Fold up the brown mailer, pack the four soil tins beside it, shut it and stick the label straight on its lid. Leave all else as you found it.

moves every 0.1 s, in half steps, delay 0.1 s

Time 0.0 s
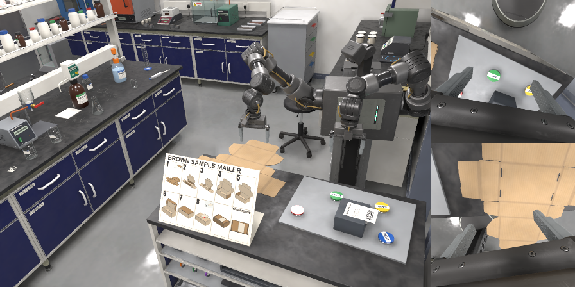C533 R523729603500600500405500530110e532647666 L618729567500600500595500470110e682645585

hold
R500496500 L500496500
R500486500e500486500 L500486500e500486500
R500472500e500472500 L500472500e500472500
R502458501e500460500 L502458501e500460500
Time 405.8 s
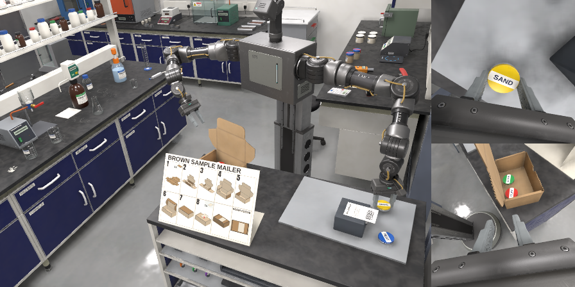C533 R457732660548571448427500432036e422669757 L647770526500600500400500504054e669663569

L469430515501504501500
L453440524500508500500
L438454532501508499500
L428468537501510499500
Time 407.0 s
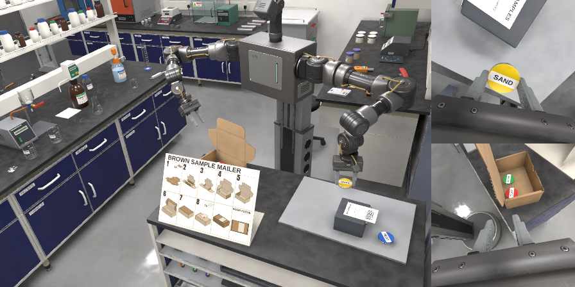C533 R457732660548571448427500432036e422669757 L608750540500600500402500522054e661662562

L413498517500512500500
L413500517501512501500e425498452
L414500519501512501500e423494456
L414498516500510500500
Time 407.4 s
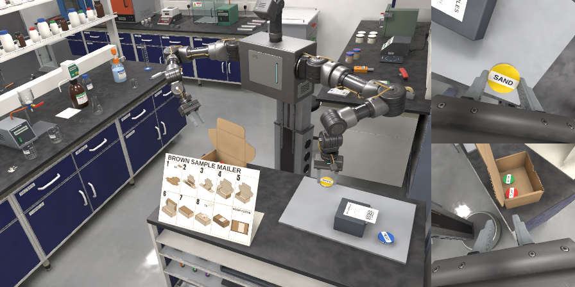C533 R457732660548571448427500432036e422669757 L590750544500600501405500530054e647662552

L414500519500510500500e417496464
L413500520500512500500e410484465
L416500520500512500500e407474471
L416498520500512500500e407480477
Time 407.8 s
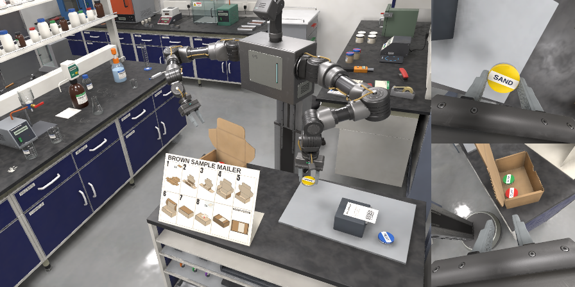C533 R457732660548571448427500432036e422669757 L572750548500600501408500538054e628661544

L416498523500512500500e412490481
L416500526501510501500e410496488
L416498526501510501500
L416500529499510501500
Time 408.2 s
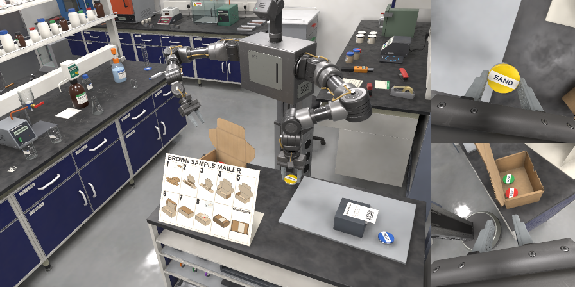C533 R457732660548571448427500432036e422669757 L555750553501600501411500545054e609658540

L419502531499510501500e404484504
L419500534500510500500e403480508
L419498534500510500500e407488512
L419498540500510500500
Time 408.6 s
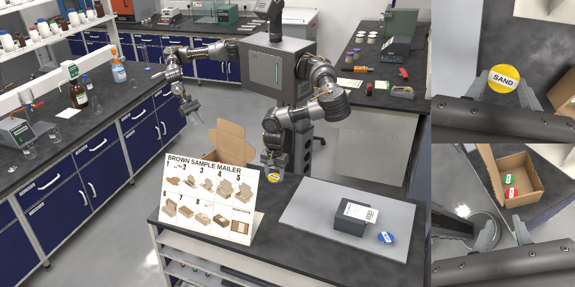C533 R457733660548571448427500432036e422670757 L538750559500600500414500552054e589655541

L422500540501510501500
L425500545501510501500
L425498548499510501500
L427498552499508501500
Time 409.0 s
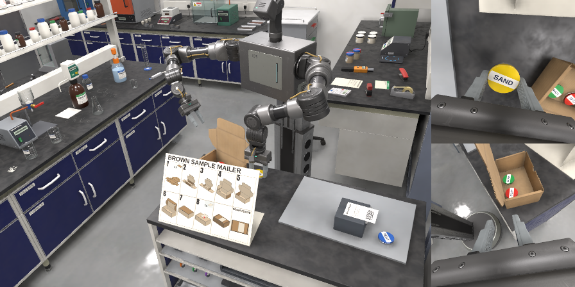C533 R457733660548571448427500432036e422669757 L522750568500600501418500558054e572656544

L430498552500506500500
L431498554500508500500
L433500555500508500500e425498540
L434500556500508500500e428498542
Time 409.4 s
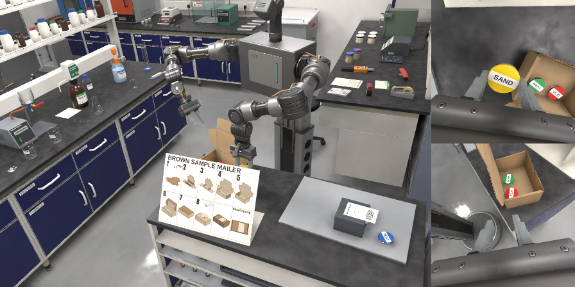C533 R457733660548571448427500432036e422669757 L507750579501600501422500562054e555656551

L434500556500506500500e430500547
L431500556499506501500e433504549
L431500556500508503500e434504553
Re500504500 L434506556501508501500e437506556
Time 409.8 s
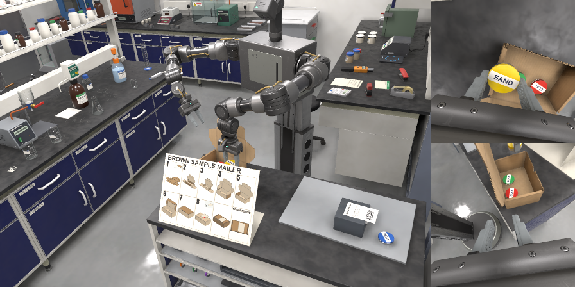C533 R457732660548571448427500432036e422669757 L493750590501600500425500566054e540656561

L433508555500506500500e437508562
L438518555499506501500e440518565
L440524553499506501500
L456550541
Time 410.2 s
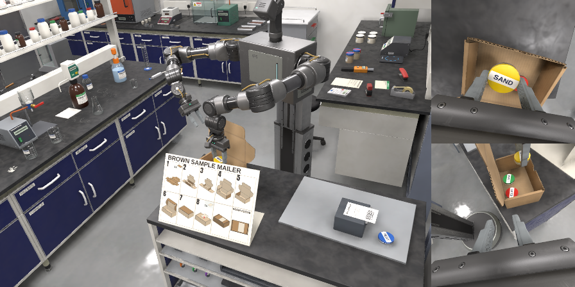C533 R457733660548571448427500432036e422669757 L479752602501600501428500570054e527659574

L471572528
L485570513
L496564504
L500548500
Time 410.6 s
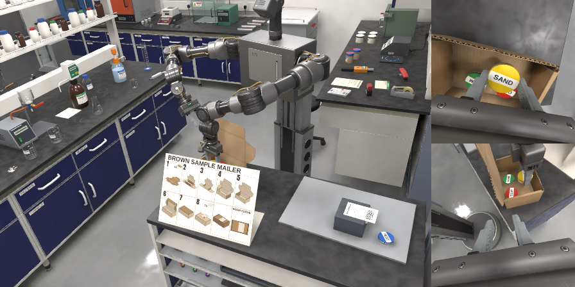C533 R457733660548571448427500432036e422669757 L472764609501600500429500571054e521668584

L501532499
L501516499
hold
hold
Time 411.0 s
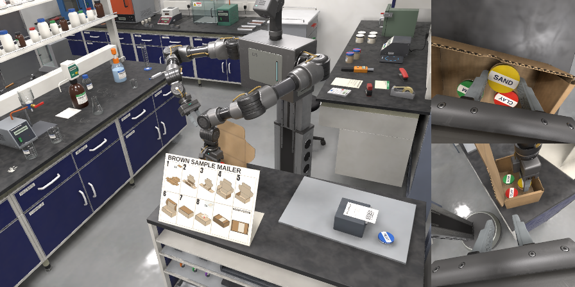C533 R457732660548571448427500432036e422668757 L472772609500600500429500571054e520673586

hold
L500500500
L500504500
L501508501
L501510501
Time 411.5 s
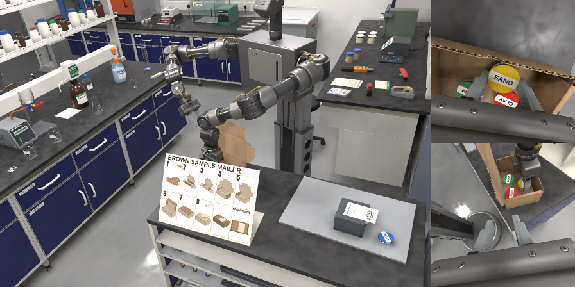C533 R457732660548571448427500432036e422668757 L472772608500600500429500571054e520673586

L500510500
L500508500
L501508501
L501508501
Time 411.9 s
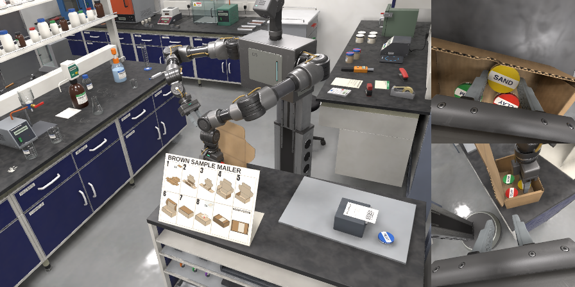C533 R457732660548571448427500432036e422668757 L472774609500600500429500571054e520675587

L500510500
L500510500
hold
L500500500
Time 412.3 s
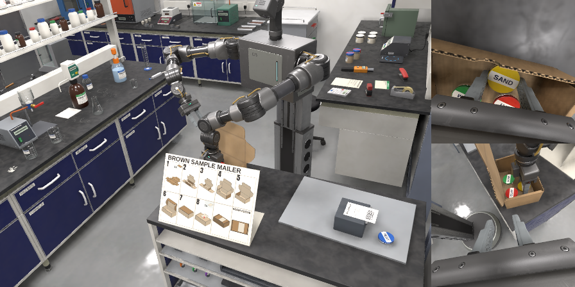C533 R457732660548571448427500432036e422668757 L472776609500600500429500571054e520676587

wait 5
L500500500500500500515
L501500499500500500511
hold
hold
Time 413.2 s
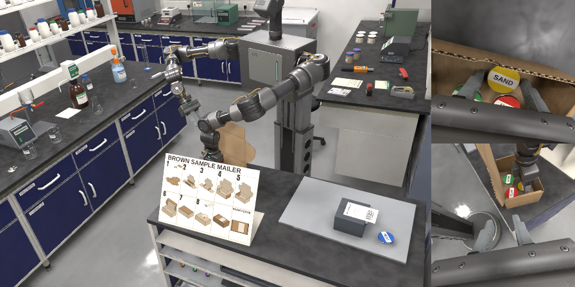C533 R457732660548571448427500432036e422669757 L472776609500600500429500571067e520676588

hold
L500498500
L500496500
L500496500
hold
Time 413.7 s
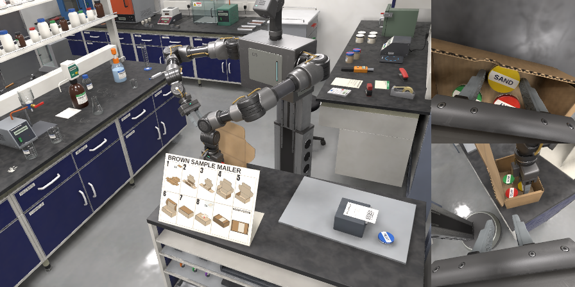C533 R457732660548571448427500432036e422668757 L472776609500600500429500571065e520676587

hold
Re500508503 L500488500
L501476501
L501458501
